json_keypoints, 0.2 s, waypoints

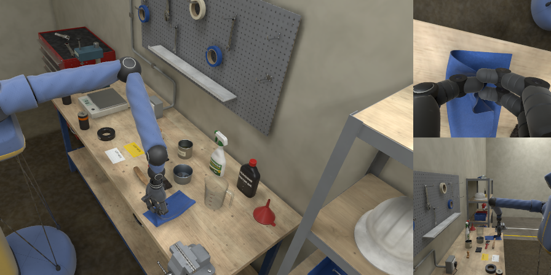R 566 -656 47, 0 0 -100, -15 99 0, 0, tips 0 -9 157, 15 1 157, -15 5 159. Camera 32 -1517 1298, 54 58 -61, 78 -62 10
{"arm": {"points": [566.3, -655.4, 167.2, 567.9, -665.7, 47.3, 564.8, -645.9, 47.2], "thumb": [0.0, -9.3, 157.2], "index": [15.2, 1.1, 157.3], "middle": [-15.2, 5.3, 159.2]}}

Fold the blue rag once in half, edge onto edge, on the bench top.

{"arm": {"points": [559.9, -650.1, 163.4, 561.4, -660.3, 43.4, 558.3, -640.5, 43.4], "thumb": [0.0, 1.1, 150.5], "index": [15.2, -4.5, 153.7], "middle": [-15.2, -5.3, 153.4]}}
